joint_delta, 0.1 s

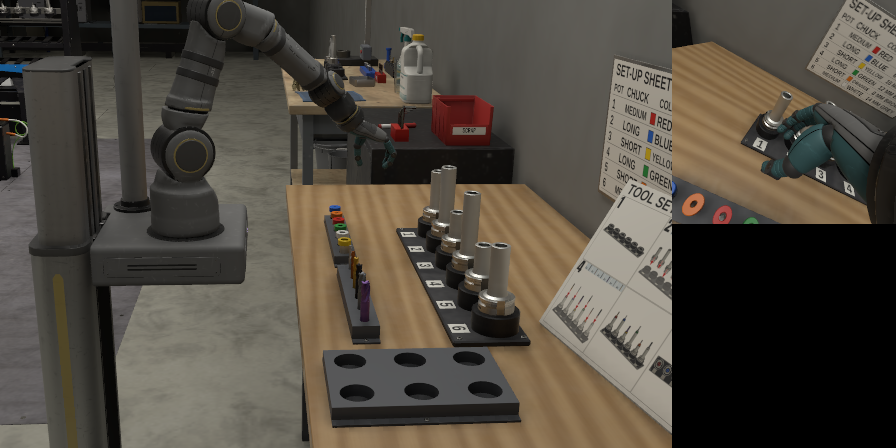R joints -22 10 13 118 -45 18 85, 459 252 192, 3 33 -95, 99 -11 0, 44, tips 13 11 105, 20 68 106, 6 67 105. Torso joints 573. Base. Camera 211 -1543 616, 9 95 -30, 100 -9 2

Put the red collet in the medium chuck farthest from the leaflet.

R413537480525374577630501t500500499i500500500m500500500
